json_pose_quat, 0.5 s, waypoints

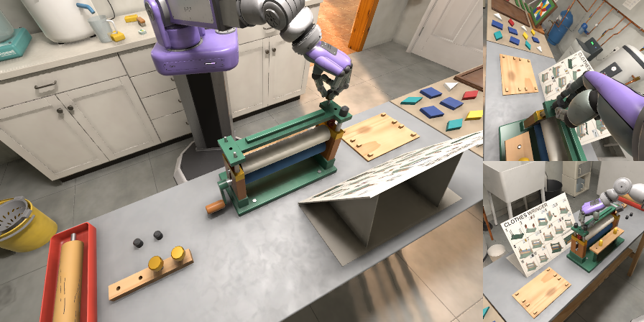R 501 456 259, 3 10 -99, 37 92 10, 7, tips 15 36 121, 24 63 123, 6 54 122, -8 29 64, -17 31 57. Base. Camera 991 240 586, -65 -4 -76, 2 100 -7
{"arm": {"position": [0.501, 0.456, 0.259], "rotation": [0.006, 0.188, 0.981, 0.050], "gripper": 0.007, "thumb": [0.015, 0.036, 0.121], "index": [0.024, 0.063, 0.123], "middle": [0.006, 0.054, 0.122], "ring": [-0.008, 0.029, 0.064], "little": [-0.017, 0.031, 0.057]}, "base": [0.000, 0.000, 0.000]}

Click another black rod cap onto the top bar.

{"arm": {"position": [0.500, 0.455, 0.252], "rotation": [0.006, 0.188, 0.981, 0.052], "gripper": 0.000, "thumb": [0.017, 0.050, 0.116], "index": [0.021, 0.049, 0.119], "middle": [0.006, 0.053, 0.122], "ring": [-0.008, 0.029, 0.063], "little": [-0.017, 0.031, 0.058]}}
